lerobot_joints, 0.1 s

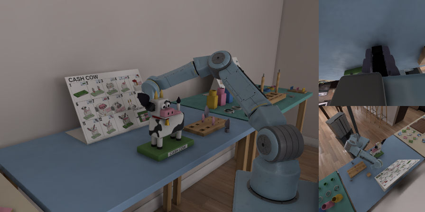R joints 55 55 52 83 -62 87 18, 559 -231 25, -17 15 -97, -66 -75 0, 23. Torso joints 404. Base. Camera 191 893 461, 29 -92 -27, -95 -31 2
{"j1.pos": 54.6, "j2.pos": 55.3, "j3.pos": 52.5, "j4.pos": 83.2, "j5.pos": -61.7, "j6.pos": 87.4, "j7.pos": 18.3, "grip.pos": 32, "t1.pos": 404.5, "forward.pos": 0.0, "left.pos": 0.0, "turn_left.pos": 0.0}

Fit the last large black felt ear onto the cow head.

{"j1.pos": 54.6, "j2.pos": 55.3, "j3.pos": 52.5, "j4.pos": 83.1, "j5.pos": -61.7, "j6.pos": 87.5, "j7.pos": 18.3, "grip.pos": 23, "t1.pos": 404.5, "forward.pos": 0.0, "left.pos": 0.0, "turn_left.pos": 0.0}
